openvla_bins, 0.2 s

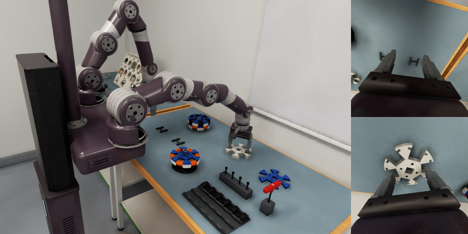R 318 144 1256, 6 80 60, -90 -22 38, 80. L -136 -33 1301, -5 91 41, -57 -36 74, 70. Base. Camera 669, 4 -91 -41

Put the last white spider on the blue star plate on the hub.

127 138 132 128 128 128 217 128 128 128 128 128 128 189 128 128 128
